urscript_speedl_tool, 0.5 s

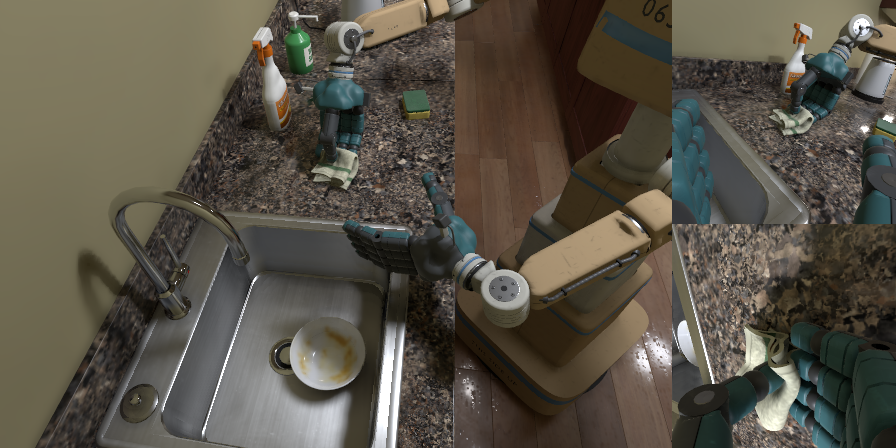R -65 739 850, -16 86 -48, 26 50 82, 4, tips 0 -13 178, 43 17 182, 14 17 182, -14 17 182, -43 17 182. L 65 659 569, -57 11 81, 78 -23 58, 156, tips 0 97 180, 43 -93 183, 14 -93 183, -14 -93 183, -43 -93 183. Camera 1650, -6 77 64, 100 8 0

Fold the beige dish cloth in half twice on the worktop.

speedl(in_tool([0.000, 0.024, -0.004, 0.00, 0.00, 0.00]), a=5) # right
rq_move(255) # right
set_thumb([0.000, 0.000, 0.000]) # right
set_index([0.000, 0.000, 0.000]) # right
set_middle([0.000, 0.000, 0.000]) # right
set_ring([0.000, 0.000, 0.000]) # right
set_little([0.000, 0.000, 0.000]) # right
speedl(in_tool([0.000, 0.000, 0.000, 0.00, 0.00, 0.00]), a=5) # left
rq_move(0) # left
set_thumb([0.000, 0.000, 0.000]) # left
set_index([0.000, 0.000, 0.000]) # left
set_middle([0.000, 0.000, 0.000]) # left
set_ring([0.000, 0.000, 0.000]) # left
set_little([0.000, 0.000, 0.000]) # left
